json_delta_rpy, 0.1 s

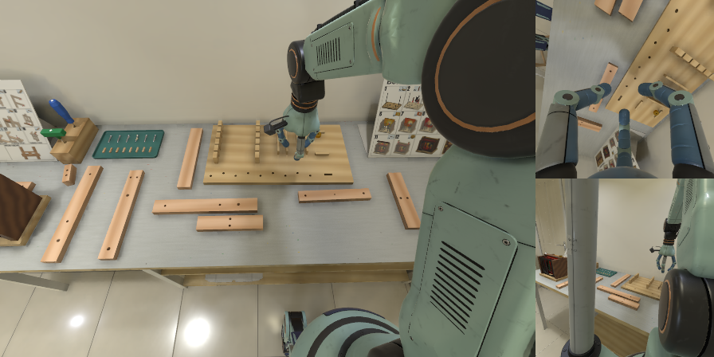R 468 153 249, 1 0 -100, 100 5 1, 45, tips 0 -30 146, 26 15 146, -27 15 146. Base. Camera 40 213 742, 54 3 -84, 5 -100 0

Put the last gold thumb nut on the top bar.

{"arm": {"position": {"x": 17.1, "y": -9.1, "z": -11.2}, "grip": 0.30, "thumb": {"thumb_x": 0.0, "thumb_y": -4.0, "thumb_z": 1.0}, "index": {"index_x": 5.0, "index_y": 3.0, "index_z": 1.0}, "middle": {"middle_x": -5.0, "middle_y": 3.0, "middle_z": 1.0}}}
